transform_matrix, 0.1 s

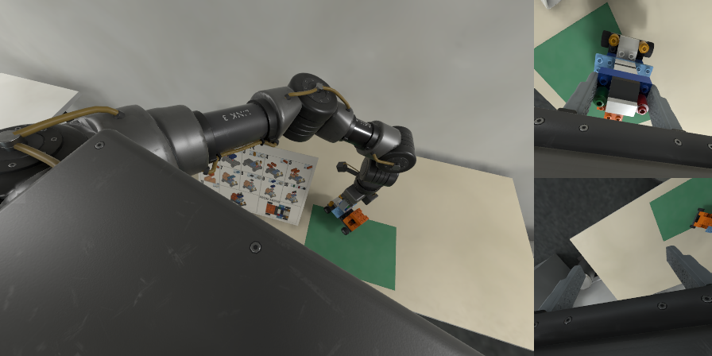R 357 -478 549, 0 0 -100, 0 100 0, 110. L 487 -62 152, 0 0 -100, 91 -41 0, 63. Base. Head 32 62. Camera 105 34 831, 40 25 -88, 53 -85 0
right matrix: -1.000 0.001 0.000 0.357 0.001 1.000 0.003 -0.478 0.000 0.003 -1.000 0.549; gripper: 0.110
left matrix: 0.411 0.912 0.001 0.487 0.912 -0.411 0.000 -0.062 0.000 0.001 -1.000 0.152; gripper: 0.063
base: 0.000 0.000 0.000
head: 0.557 1.080

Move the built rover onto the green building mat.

right matrix: -1.000 0.001 0.001 0.357 0.001 1.000 0.002 -0.478 -0.001 0.002 -1.000 0.549
left matrix: 0.454 0.891 0.001 0.442 0.891 -0.454 0.000 -0.065 0.001 0.001 -1.000 0.141; gripper: 0.048
